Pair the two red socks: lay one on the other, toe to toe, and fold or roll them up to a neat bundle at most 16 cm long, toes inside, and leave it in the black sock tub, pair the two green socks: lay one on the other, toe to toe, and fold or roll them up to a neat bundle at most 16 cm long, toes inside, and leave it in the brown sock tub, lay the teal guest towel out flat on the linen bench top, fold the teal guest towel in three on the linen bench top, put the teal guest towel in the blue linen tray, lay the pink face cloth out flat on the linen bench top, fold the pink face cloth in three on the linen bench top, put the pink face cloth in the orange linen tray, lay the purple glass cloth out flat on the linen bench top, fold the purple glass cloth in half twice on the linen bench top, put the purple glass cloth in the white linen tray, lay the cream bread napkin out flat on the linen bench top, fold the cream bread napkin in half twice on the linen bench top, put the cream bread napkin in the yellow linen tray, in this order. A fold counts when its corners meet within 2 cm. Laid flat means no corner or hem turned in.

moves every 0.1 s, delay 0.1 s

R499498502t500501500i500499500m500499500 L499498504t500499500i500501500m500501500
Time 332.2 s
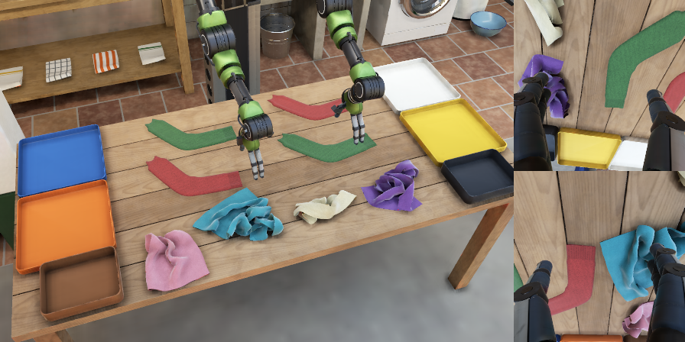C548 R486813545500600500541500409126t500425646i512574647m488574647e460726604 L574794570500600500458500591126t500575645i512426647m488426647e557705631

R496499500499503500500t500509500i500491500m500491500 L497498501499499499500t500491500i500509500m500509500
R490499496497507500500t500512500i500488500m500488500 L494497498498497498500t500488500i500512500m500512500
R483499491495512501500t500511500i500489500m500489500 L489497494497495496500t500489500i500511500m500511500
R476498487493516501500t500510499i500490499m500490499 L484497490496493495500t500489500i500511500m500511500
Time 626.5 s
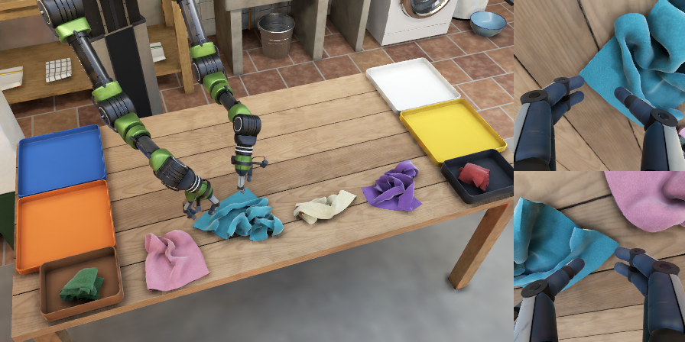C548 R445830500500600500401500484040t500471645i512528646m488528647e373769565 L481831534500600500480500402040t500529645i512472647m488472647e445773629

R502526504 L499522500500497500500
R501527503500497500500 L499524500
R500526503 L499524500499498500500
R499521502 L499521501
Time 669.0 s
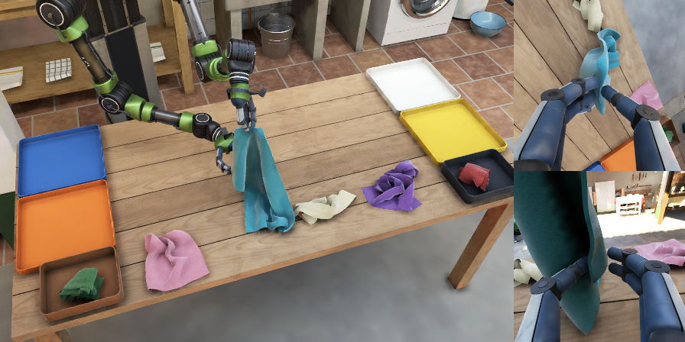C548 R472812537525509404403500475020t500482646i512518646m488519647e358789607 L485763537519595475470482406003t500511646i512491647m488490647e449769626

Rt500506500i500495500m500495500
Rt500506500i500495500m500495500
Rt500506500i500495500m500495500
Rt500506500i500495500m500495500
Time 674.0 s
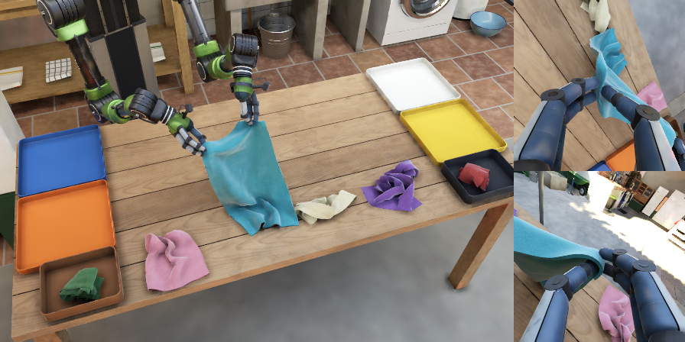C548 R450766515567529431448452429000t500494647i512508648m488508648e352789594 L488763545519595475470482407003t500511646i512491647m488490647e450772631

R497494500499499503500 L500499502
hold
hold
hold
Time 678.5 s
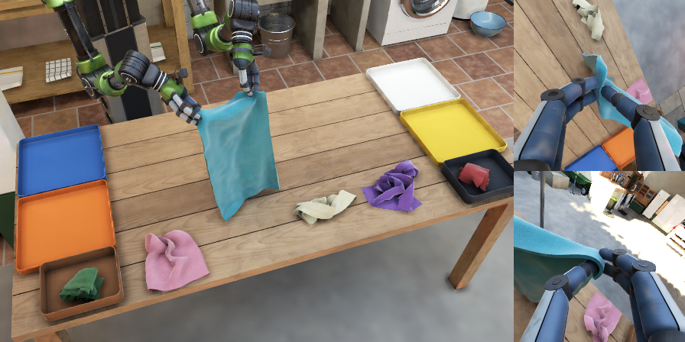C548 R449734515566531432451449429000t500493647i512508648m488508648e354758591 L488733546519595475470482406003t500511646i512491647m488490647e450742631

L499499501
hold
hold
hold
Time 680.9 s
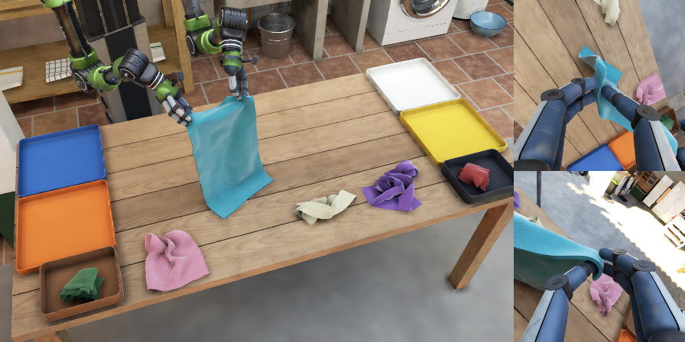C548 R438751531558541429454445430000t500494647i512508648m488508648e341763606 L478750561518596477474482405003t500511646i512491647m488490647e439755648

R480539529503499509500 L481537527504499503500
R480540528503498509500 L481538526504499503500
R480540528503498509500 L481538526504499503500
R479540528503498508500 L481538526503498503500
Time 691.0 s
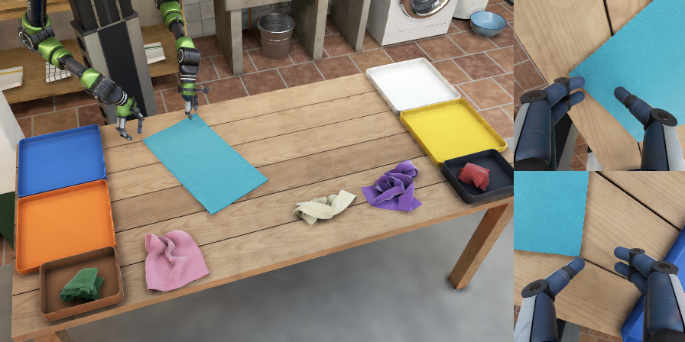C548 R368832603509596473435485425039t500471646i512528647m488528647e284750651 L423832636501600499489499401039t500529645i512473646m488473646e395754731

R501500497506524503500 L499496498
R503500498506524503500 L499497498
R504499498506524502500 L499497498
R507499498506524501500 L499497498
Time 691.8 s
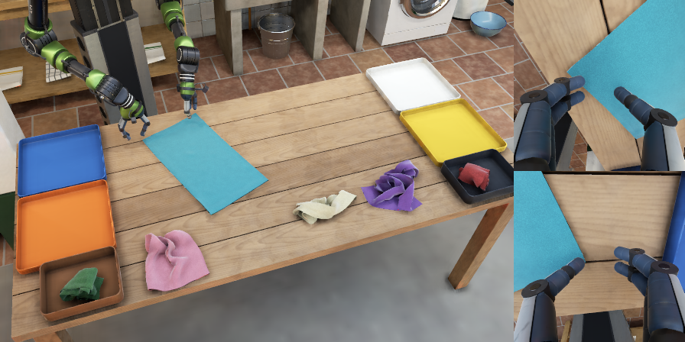C548 R370832601494599487406490467039t500471646i512528647m488528647e286753647 L422831635500600499489500401039t500529645i512473646m488473646e396754731

R517497498505524497500 L498498497500501500500
R519496498505523495500 L499498497
R520496498505523494500 L499498497
R519496498504519494500
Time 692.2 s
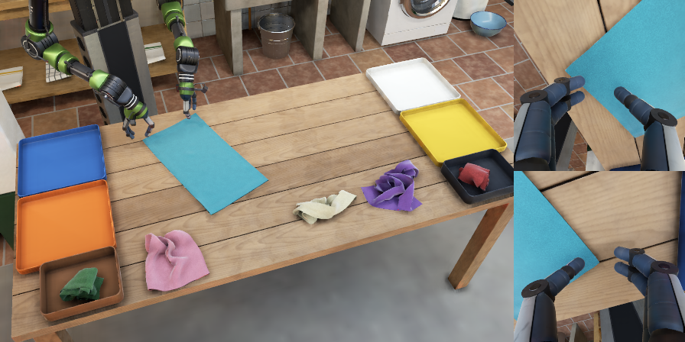C548 R375831601494600495400494492039t500471646i512528647m488528647e288754644 L422830634500600499489500401039t500529645i512473646m488473646e397754731

R516496499503515495500 L499499498
R510497500502509496500
hold
hold
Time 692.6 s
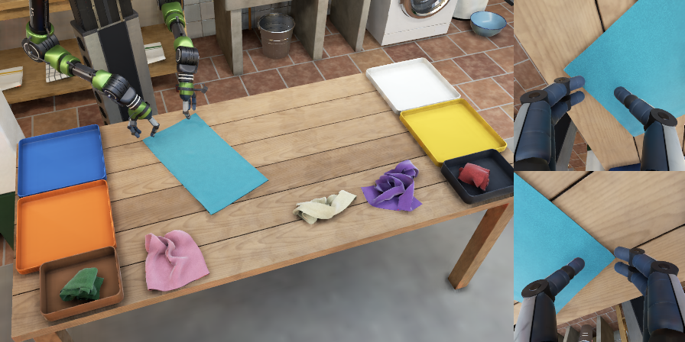C548 R381830601499600500401499511039t500471646i512528647m488528647e289755642 L422830633500600499489500401039t500529645i512473646m488473646e398754731

hold
R500500500
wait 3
R500499500e499504500 Le500503502
Re499508500 L500499501e499507502
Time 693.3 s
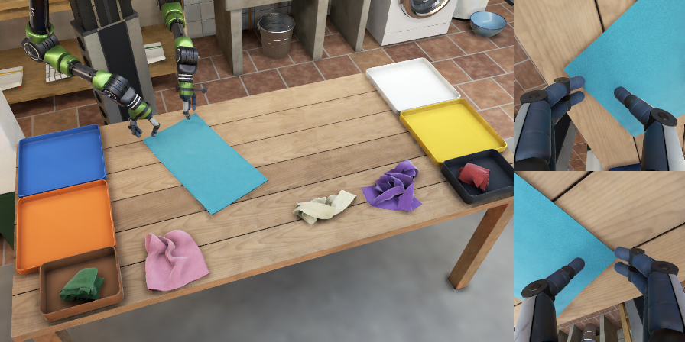C548 R381830601501600500401501512039t500471646i512528647m488528647e289755642 L422830633500600499489500401039t500529645i512473646m488473646e398754730

Re498512501 Le499511503
Re497515501 Le499514503
R499499500e497517501 Le499517503
Re497520501 L499499500e499520503
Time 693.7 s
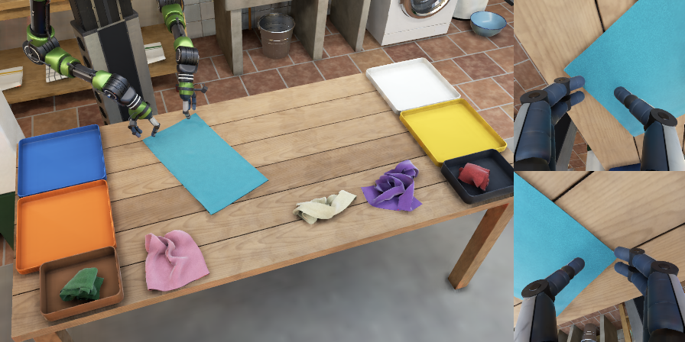C548 R381830601501600500401501512039t500471646i512528647m488528647e288758642 L422830633501600499488499401039t500529645i512473646m488473646e397757731

Re497523501 Le500523503
Re498526501 Le500525503
Re498527500 Le499527502
Re499528500 Le499527502
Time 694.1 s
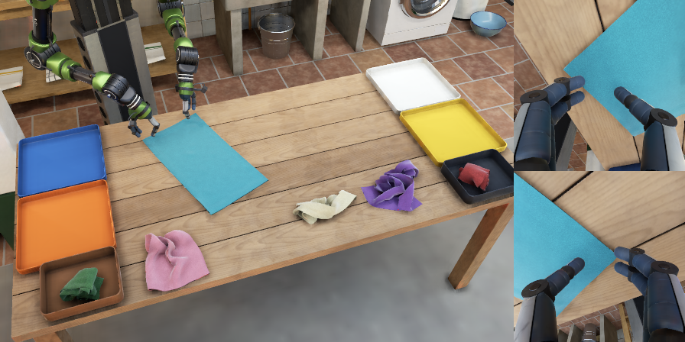C548 R381830601501600500401501512039t500471646i512528647m488528647e287765643 L422829633500600499489499401039t500529645i512473646m488473646e397764732

Re499528499 Le500528501
Re500529499 Le500528500
Re501529499 Le500529499
R500500500e501528498 L500500500e500528499
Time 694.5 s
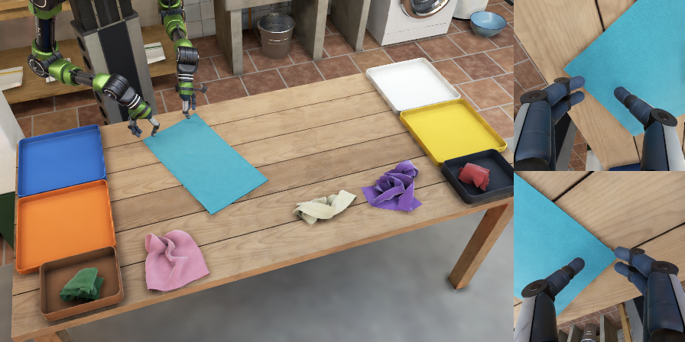C548 R381830601501600500401501512039t500471645i512528647m488528647e287774643 L421829633500600499489499401039t500529645i512473646m488473646e397773733

Re502526498 Le500526498
Re502523498 Le500523498
R500501500e502519498 Le500519498
Re502516498 L500501500e500516498
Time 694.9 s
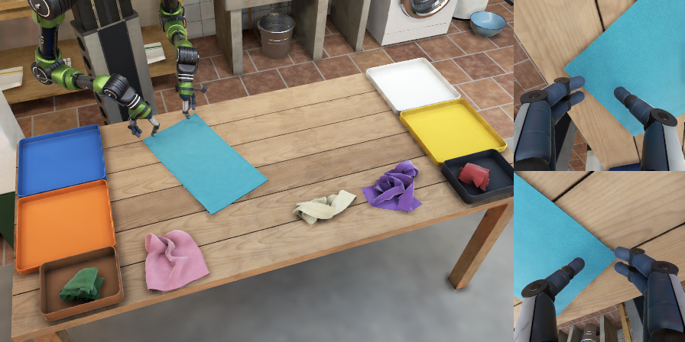C548 R381830601501600500401501512039t500471645i512528647m488528647e287782643 L422829633500600499489499401039t500529645i512473646m488473646e397781733

hold
hold
hold
hold
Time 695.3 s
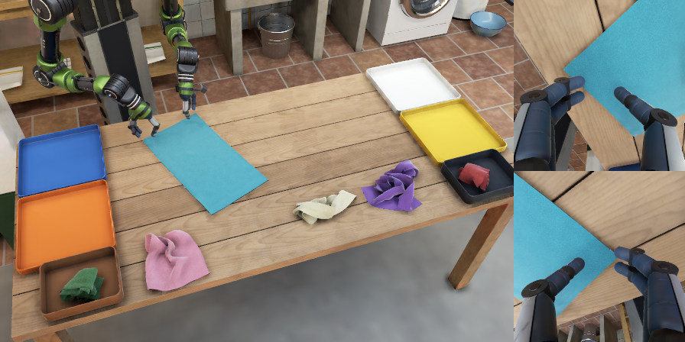C548 R381830601501600500401501512039t500471645i512528647m488528647e288786642 L422830633500600499489499401039t500529645i512473646m488473646e397785732

R502503504 L501503504
R504507508 L502506507
R506512512500499500500 L504511512500499500500
R508516514 L505516514
R508519514500498500500 L505520514
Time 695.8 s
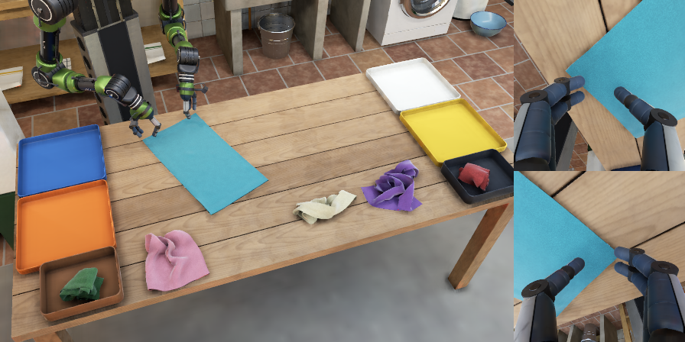C548 R382832602500600500401500512039t500471645i512528647m488528647e287786641 L422831635500600500489500401039t500529645i512473646m488473646e396784733

R507522512 L504523512500499500500
R504525508 L503526508
R502526505 L502526504500499500500
R500523502 L501523502
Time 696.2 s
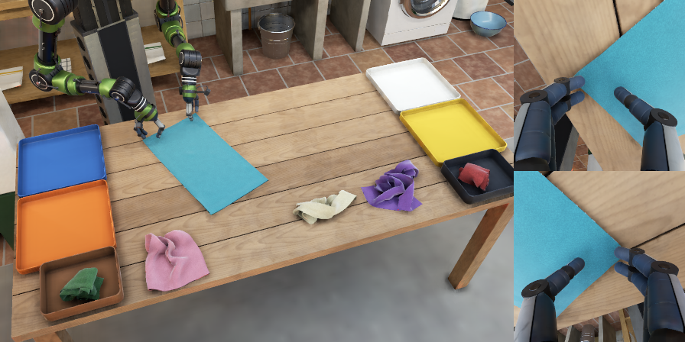C548 R384838606500600500401500510039t500471645i512528647m488528647e286786637 L424838639500600500490500401039t500529645i512473646m488473646e392783736

R500518501 L500517501
R500511500 L500510501
hold
hold
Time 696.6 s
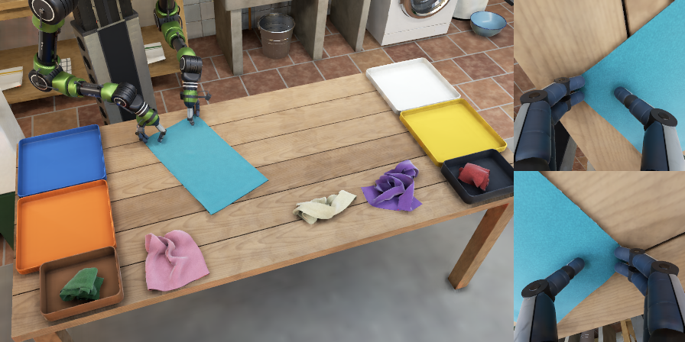C548 R385844607500600500401500510039t500472645i512528647m488528646e285786637 L424844639500600500490500400039t500529645i512473646m488473646e391782736

L500503500
hold
Rt500499500
Rt500504500i500496500m500496500 Lt500496500i500503500m500503500
R502504499i500495500 L499503498t500495500i500504500m500504500
R505504499 L499503495
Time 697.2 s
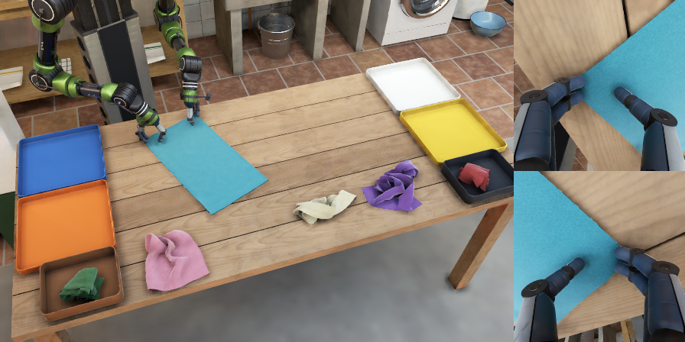C548 R385844607500600500401500510038t500472645i512527646m488527646e286786637 L424844639501600499490499400037t500528645i512474646m488473646e391782736

R508504498t500505500i500496500m500496500 L499502492t500495500i500504500m500504500
R510504498t500504500i500496500m500496500 L499502490t500496500i500504500m500504500
R510503498t500504500i500496500 L499502490t500496500
R509503498t500503501m500496501 L499502491t500496501i500504501m500504501
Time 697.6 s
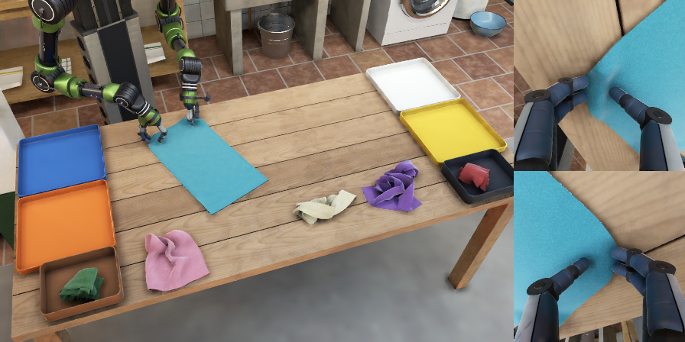C548 R387844607500600500401500510028t500479645i512524646m488524646e287787636 L423844637501600500490500400026t500521645i512478646m488477646e393783735

R506503499t500503501i500496501m500496501 Lt500497501i500504501
Rt500503501m500496501 Lt500497501m500504501
Rt500504500i500496500m500495500 Lt500496500i500505500m500505500
Rt500504500i500495500m500495500 Lt500495500i500506500m500506500
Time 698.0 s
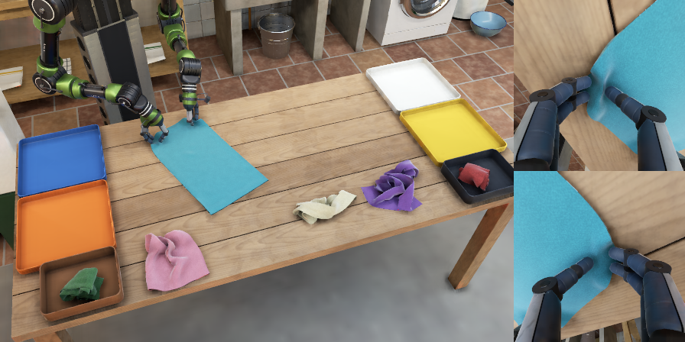C548 R389844606500600500401500510020t500484645i512521647m488521647e289788635 L423844635500600500490500400018t500516645i512481647m488480647e395784733

Rt500505500i500495500m500495500 Lt500495500i500506500m500506500
Ri500495500m500495500 Lt500496500i500505500m500505500
Rt500504500i500495500m500495500 Lt500495500i500506500m500505500
Rt500504500i500495500m500495500 Lt500495500i500506500m500505500
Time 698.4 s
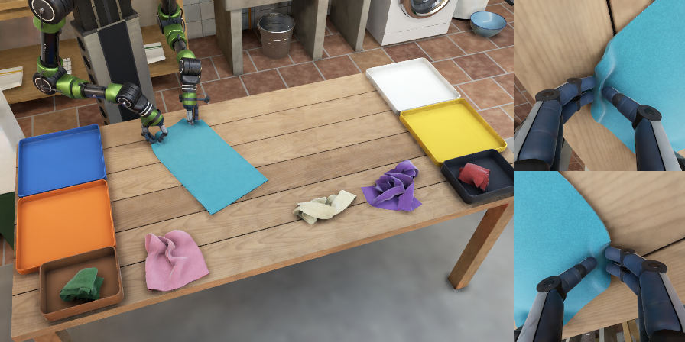C548 R389844606501600500401501510010t500488645i512516646m488516646e289788635 L423844635500600499490499400007t500511645i512487647m488486647e395784733

Rt500505500i500495500m500495500 Lt500495500i500506500m500505500
Rt500505500i500495500m500496500 L500503500t500500499i500507499m500506499
Rt500501500i500495500m500496500 Lt500500499i500508499m500507499
Rt500499500i500495500m500496500 Li500503499m500507499
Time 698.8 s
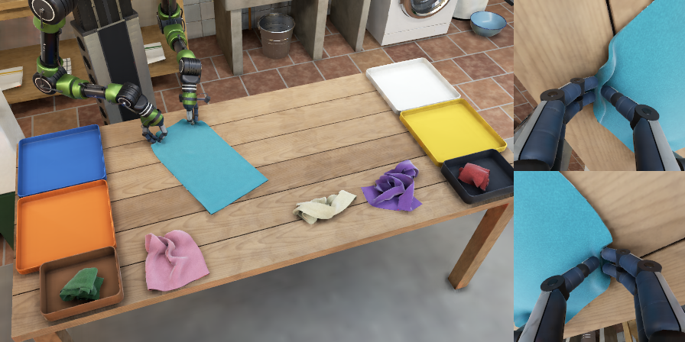C548 R389844606501600500401501510002t500492646i512511647m488511646e289788635 L423844635500600499490499400004t500511646i512490648m488489647e395784733

Ri500495500m500496500 Li500501499m500507499
Ri500495500m500496500 Lt500496498i500504498m500503498
Ri500495500m500496500 Lt500492497i500507497m500505497
Ri500495500m500496500 Lt500490496i500509497m500507497
Ri500494500m500496500
Ri500499500m500496501
Rt500501500i500498499m500501500
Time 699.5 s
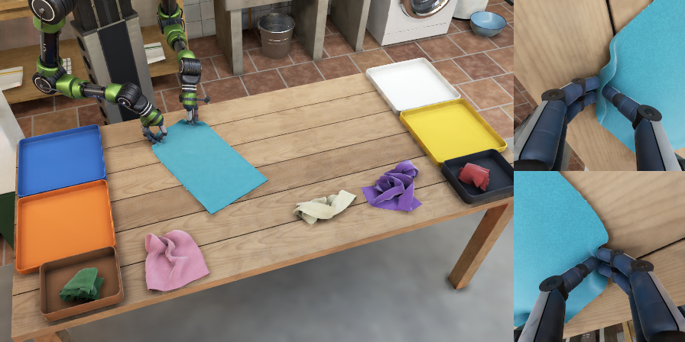C548 R389844606501600500401501510000t500490646i512504647m488504646e289788635 L423844635500600499490499400003t500512646i512492647m488491647e395784733

Rt500505498i500496498m500498499 L500502500
R501501499501500501500t500508496i500493497m500496497 L501499499
R501496498501500502500t500509497i500492497m500495498 L502495499501500501500
R502489496502500502500t500508497 L503488497502500502500
R503482495503500503500 L504481496503500503500
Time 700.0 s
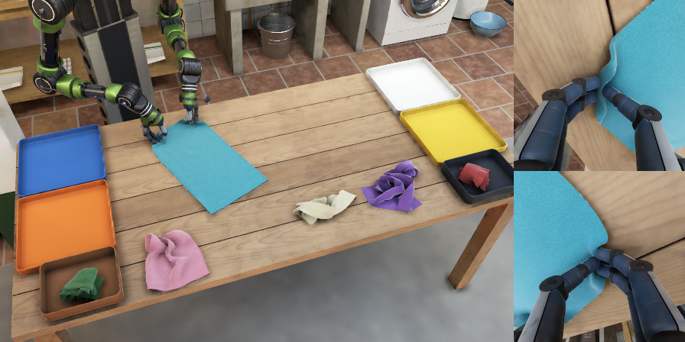C548 R389844606500600500400500510000t500492645i512504647m488502645e290788635 L423844635500600500490500400003t500512646i512492647m488491647e395785733

R504477495504500503500 L504477495504500503500
R504475495504500503500m500496498 L504476496504500503500
R503478496504500503500 L504479496504500503500m500507497
R502484496 L503483497503500502500
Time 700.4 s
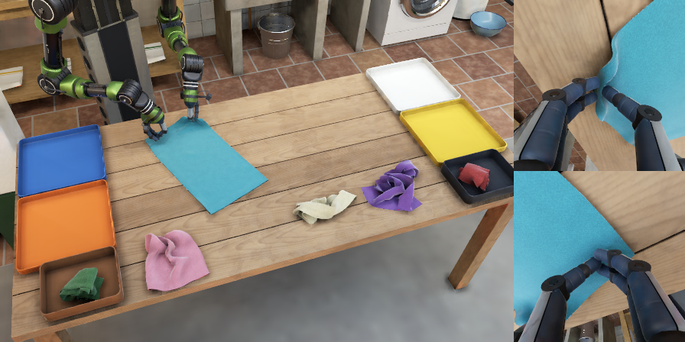C548 R390838605497600504401497510000t500494644i512502646m488502646e294790635 L425837634497600503490503401003t500512646i512492647m488491647e395787729

R501490498i500497498
hold
L500498500
Ri500496498
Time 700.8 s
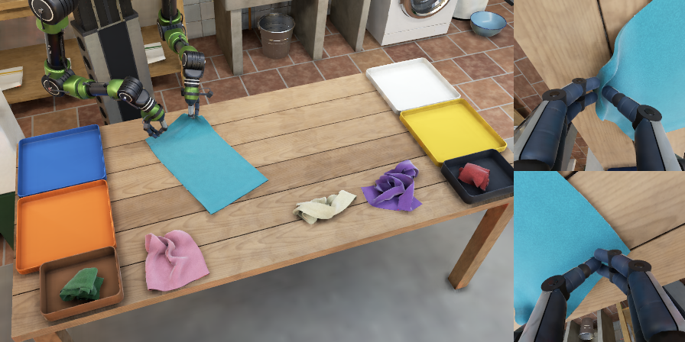C548 R391833604495600506401495510000t500494644i512502646m488502646e297791635 L425833633495600506490505401003t500512646i512492647m488491647e396788725

hold
hold
R498503504499500499500t500504498i500498498m500498499
R497507508498500497500t500493500i500509500m500509501
R495513512495500494500t500479501i500519501m500519501
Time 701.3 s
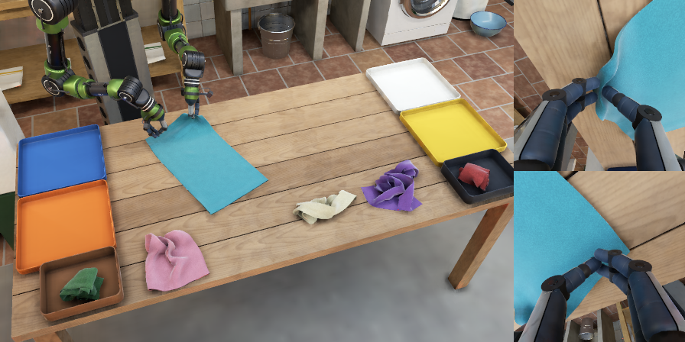C548 R391833604495600506401495510000t500494644i512502646m488502646e297791635 L425833633495600506490505401003t500512646i512492647m488491647e396788725

R495518513494500492500t500475502i500523501m500523501
R495523510495500493500t500478501i500524501m500524501
R497525506t500488500
R498522503498500498500
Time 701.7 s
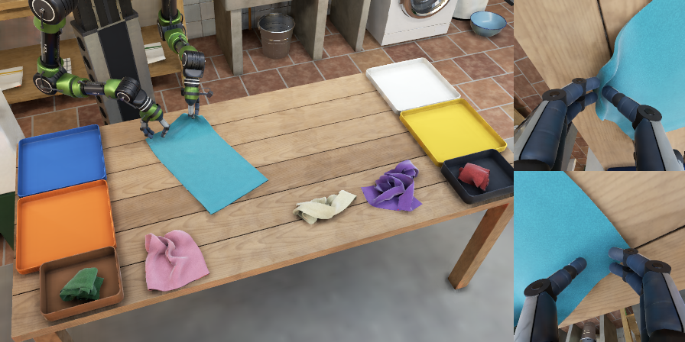C548 R389839607502600501401502510035t500471646i512524647m488524647e289788635 L425833633495600506490505401003t500512646i512492647m488491647e396788725

R499517501
R500510500
hold
Ri500501500m500501500
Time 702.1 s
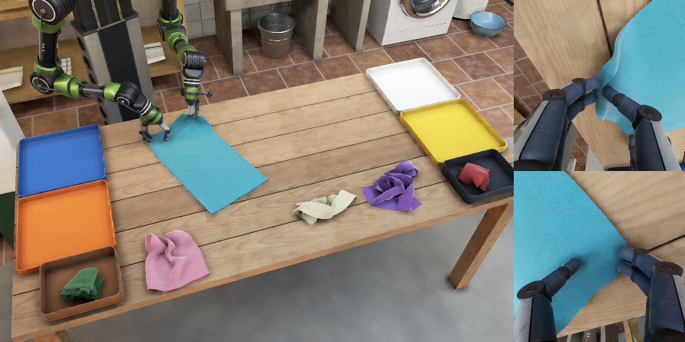C548 R389844608503600499401504510049t500466645i512532647m488532647e287787634 L425833633495600506490505401003t500512646i512492647m488491647e396788725

Rm500502500
L500500500
hold
R500504500t500504500i500497501m500497501
R503504500t500505500i500496501m500496501
R506504499t500505500
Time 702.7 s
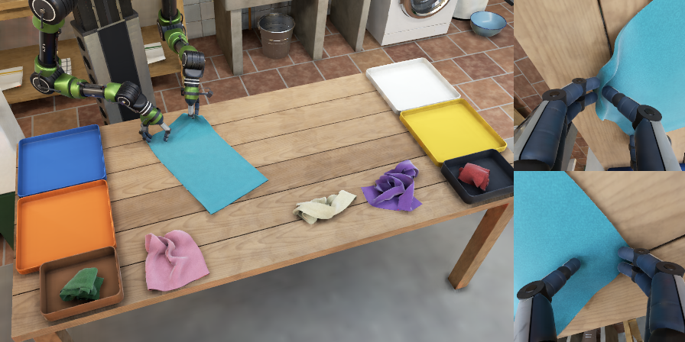C548 R389844608503600499401503510049t500466645i512532646m488532646e287787634 L425833633495600506490505401003t500512646i512492647m488491647e396788725

R511504499t500505500i500495500m500495500
R514504498t500505500
R513504499t500505500i500495500m500495500
R511504499t500505500
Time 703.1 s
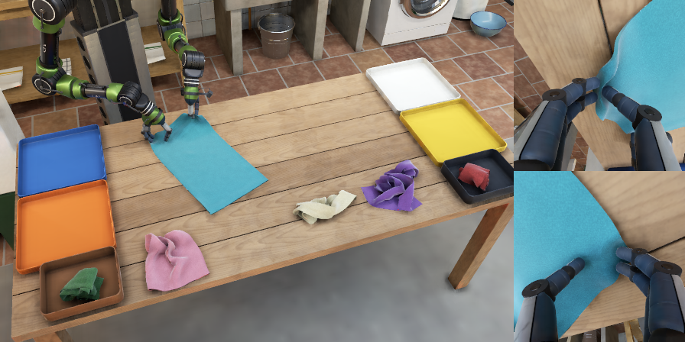C548 R391844608503600499401503510040t500473645i512530646m488529646e290788633 L425833633495600506490505401003t500512646i512492647m488491647e396788725

Rt500505500i500496501m500496501
Rt500505500i500496501m500496501
Rt500505500
Rt500505500i500495500m500495500
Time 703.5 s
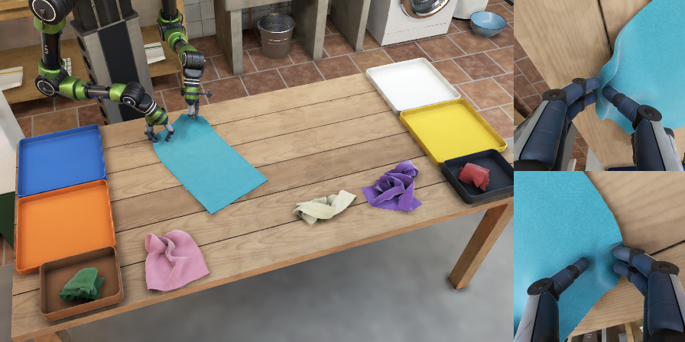C548 R394844607503600499401503510031t500479645i512527646m488526646e292789632 L425833633495600506490505401003t500512646i512492647m488491647e396788725

Rt500505500i500495500m500495500
Rt500505500i500495500m500495500
Rt500505500i500496500m500496500
Rt500505500i500496500m500496500
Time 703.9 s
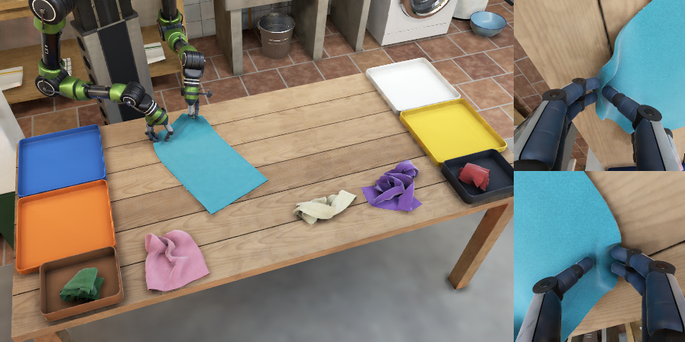C548 R394844607503600499401503510022t500484645i512524646m488523646e292789632 L425833633495600506490505401003t500512646i512492647m488491647e396788725

Rt500505500i500496500m500496500
Rt500505500
Rt500505500i500496501m500496501
R500504500t500506500
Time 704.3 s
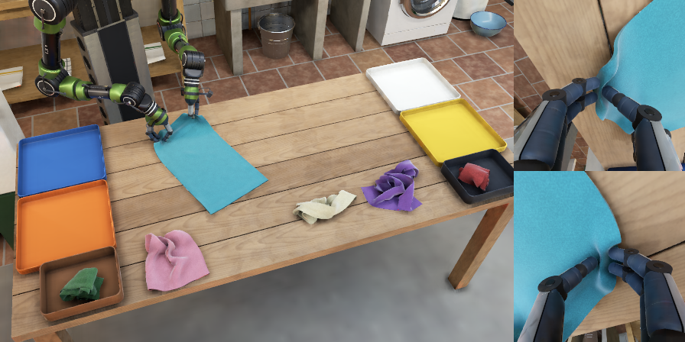C548 R394844607503600499401503510013t500489646i512520646m488519646e292789632 L425833633495600506490505401003t500512646i512492647m488491647e396788725

Rt500506500i500496501m500496501
Rt500506499i500496500m500496500
Rt500506499i500495500m500495500
Ri500495500m500495500
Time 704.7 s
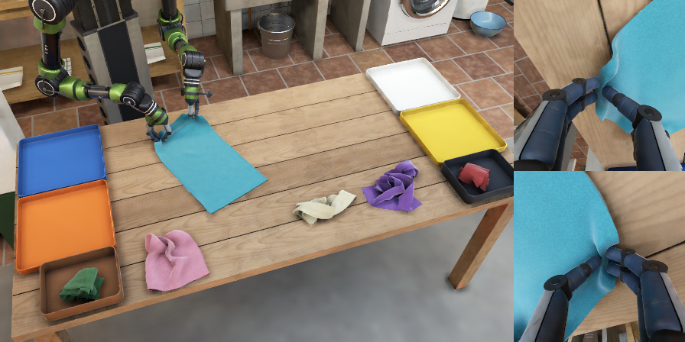C548 R394844607504600499401504510004t500495646i512516646m488516646e292789632 L425833633495600506490505401003t500512646i512492647m488491647e396788725

Rt500502499
Rt500501499i500495500m500501500
Ri500495500m500501500
R500504500i500495500
R500503500t500504498i500499499m500498500
R500502500t500508497i500497499m500495499
Rt500509496i500495498m500494499
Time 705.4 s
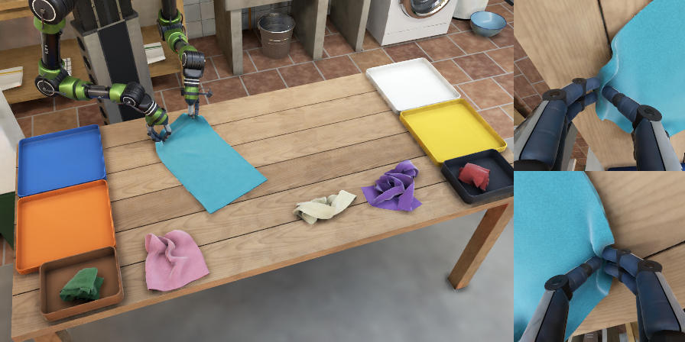C548 R394844607504600499401504510001t500495646i512512647m488514646e292789632 L425833633495600506490505401003t500512646i512492647m488491647e396788725

Rm500494498
R499501500
R499498499501499501500
R499494497502498502500
R498488495503497503500
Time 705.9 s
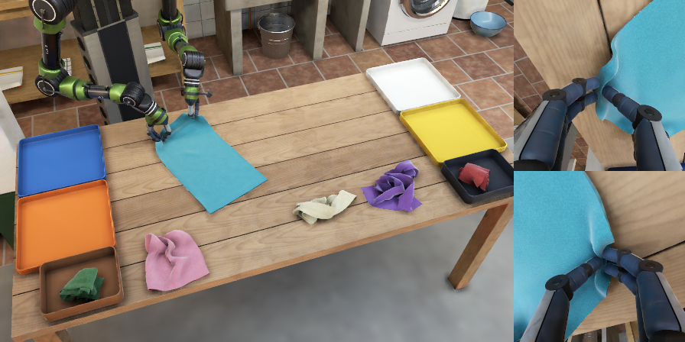C548 R394844607503600500401503510000t500496646i512512646m488513646e292789632 L425833633495600506490505401003t500512646i512492647m488491647e396788725

R498482494504496504500
R498479493504495505500
R498479493504494505500
R498482494503495504500
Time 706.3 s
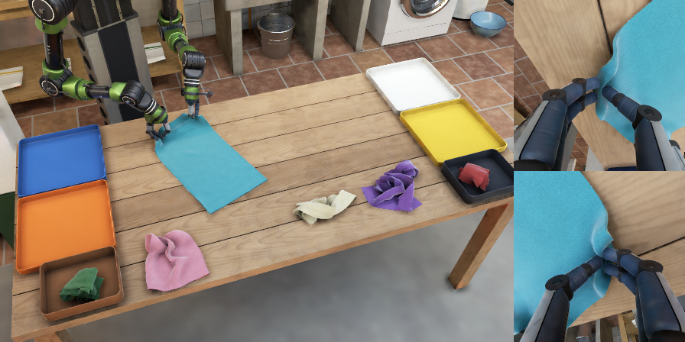C548 R394839606499600504400499505000t500496646i512512646m488513646e295790634 L425833633495600506490505401003t500512646i512492647m488491647e396788725

R498487495503497503500
R498492497502498502500
hold
hold
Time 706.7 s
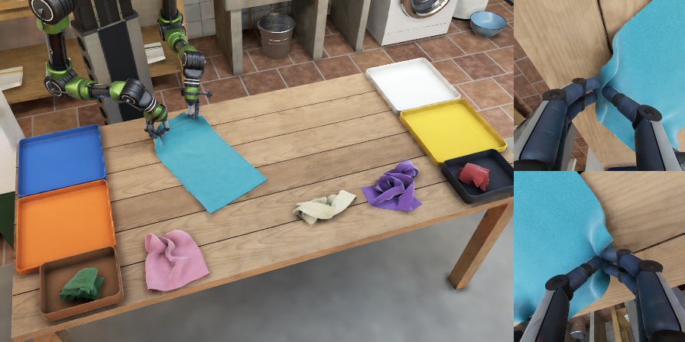C548 R393834604495600507400495501000t500496646i512512646m488513646e299792634 L425833633495600506490505401003t500512646i512492647m488491647e396788725

hold
hold
R502495498501500501500 L502495497502500501500
R504489495502500503500 L505489494503501502500
R508483490504500504500 L510483488505501504500
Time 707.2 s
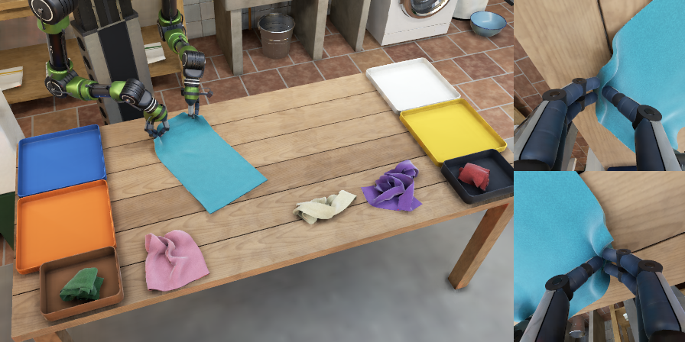C548 R393834604495600507400494501000t500496646i512512646m488513646e300792634 L426832632495600507490506401003t500512646i512492647m488491647e396788725

R511479485506500505500 L514479483506502506500
R514479481508500507500 L517479478508502507500
R516481478510500508500 L519481476509502508500
R519484476510500509500 L521485474510501508500
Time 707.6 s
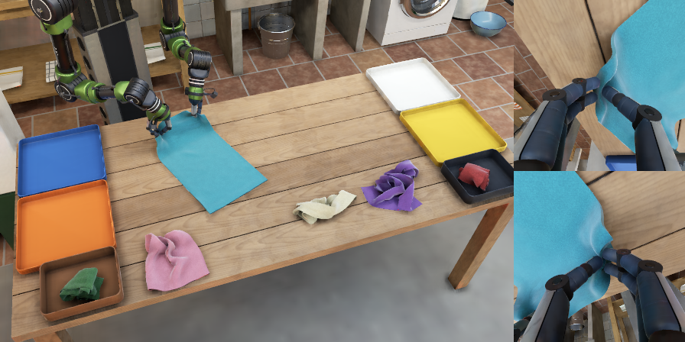C548 R397828599489598514401488500000t500496646i512512646m488514646e310794630 L430826627488598513488512402003t500512646i512492647m488491647e400792713

R520487474511500509500 L522488473511500508500
R521490473511501509500 L523490472511499508500
R522492472511501509500 L523492472512499508500
R522495472510501509500 L523496471512499509500
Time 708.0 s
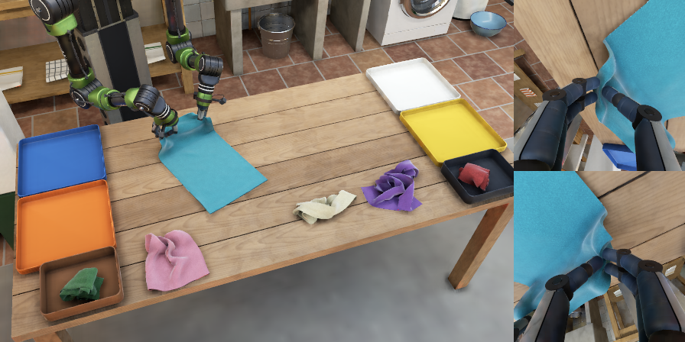C548 R403824591479594526402479499000t500496646i512512646m488514646e327795622 L437823619479595525486522404003t500512646i512492648m488491647e409795694

R522498472510501510500 L523499472512498509500
R521503472510502510500 L524503472512498508500
R521507473510502510500 L523506472512498508500
R520511474511502510500 L523510473512498508500
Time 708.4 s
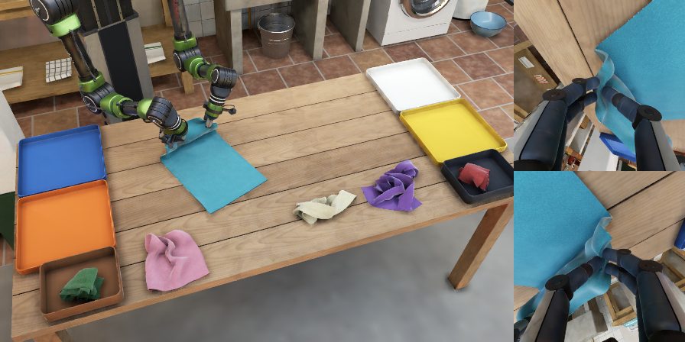C548 R411824582469588537405468497000t500497645i512512646m488514646e342793611 L444823610469588537485534407003t500512645i512492648m488491647e419794677

R519513475511502510500 L522513473511498508500
R519516476510502509500 L521516475511498507500
R518519477508502509500 L520518476510498506500
R516521480506502507500 L517520480509498505500
